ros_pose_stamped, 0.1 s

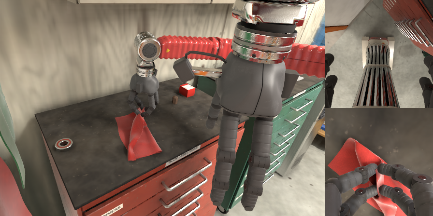R 604 -387 66, 4 -3 -100, -98 19 -4, 0, tips 18 -8 144, 18 6 142, -18 7 143, -18 -7 143. L 399 -5 266, 0 0 -100, 0 -100 0, 126, tips 18 74 147, 18 -74 147, -18 -74 147, -18 74 147. Camera 477 235 479, 8 -84 -53, -99 -14 7
right_pose: {position: {x: 0.6036, y: -0.3874, z: 0.0659}, orientation: {x: -0.635, y: 0.772, z: -0.024, w: 0.004}}
right_gripper: {position: 0.0000}
right_thumb: {thumb_x: 0.0183, thumb_y: -0.0082, thumb_z: 0.1440}
right_index: {index_x: 0.0184, index_y: 0.0059, index_z: 0.1425}
right_middle: {middle_x: -0.0184, middle_y: 0.0071, middle_z: 0.1432}
right_ring: {ring_x: -0.0184, ring_y: -0.0075, ring_z: 0.1431}
left_pose: {position: {x: 0.3993, y: -0.0054, z: 0.2661}, orientation: {x: 1.000, y: 0.000, z: -0.001, w: 0.000}}
left_gripper: {position: 0.1261}
left_thumb: {thumb_x: 0.0184, thumb_y: 0.0740, thumb_z: 0.1466}
left_index: {index_x: 0.0184, index_y: -0.0741, index_z: 0.1465}
left_middle: {middle_x: -0.0184, middle_y: -0.0741, middle_z: 0.1465}
left_ring: {ring_x: -0.0184, ring_y: 0.0741, ring_z: 0.1465}

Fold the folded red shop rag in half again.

right_pose: {position: {x: 0.6193, y: -0.3840, z: 0.0753}, orientation: {x: -0.688, y: 0.725, z: -0.034, w: 0.006}}
right_thumb: {thumb_x: 0.0184, thumb_y: 0.0127, thumb_z: 0.1319}
right_index: {index_x: 0.0184, index_y: -0.0214, index_z: 0.1249}
right_middle: {middle_x: -0.0184, middle_y: -0.0228, middle_z: 0.1242}
right_ring: {ring_x: -0.0184, ring_y: 0.0225, ring_z: 0.1241}
left_pose: {position: {x: 0.3991, y: -0.0053, z: 0.2661}, orientation: {x: 1.000, y: 0.000, z: 0.000, w: 0.000}}
